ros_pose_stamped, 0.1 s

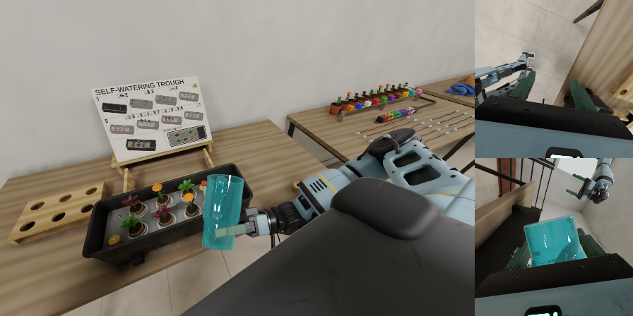R 336 -113 973, 32 94 8, -53 10 84, 85. L 326 342 1063, 0 0 -100, 100 -2 0, 69. Base. Head -32 41. Camera 128 -44 1415, 64 -39 -66, -52 -85 0
right_pose: {position: {x: 0.3357, y: -0.1130, z: 0.9730}, orientation: {x: -0.082, y: 0.672, z: 0.664, w: 0.317}}
right_gripper: {position: 0.0851}
left_pose: {position: {x: 0.3255, y: 0.3420, z: 1.0626}, orientation: {x: -0.713, y: -0.701, z: -0.002, w: 0.001}}
left_gripper: {position: 0.0695}
base: {forward: 0.0000, left: 0.0000, turn_left: 0.000}
head: {pan: -0.551, tilt: 0.721}

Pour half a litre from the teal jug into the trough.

right_pose: {position: {x: 0.3348, y: -0.1124, z: 0.9760}, orientation: {x: -0.079, y: 0.672, z: 0.666, w: 0.315}}
right_gripper: {position: 0.0750}
left_pose: {position: {x: 0.3253, y: 0.3423, z: 1.0626}, orientation: {x: -0.713, y: -0.701, z: -0.002, w: 0.001}}
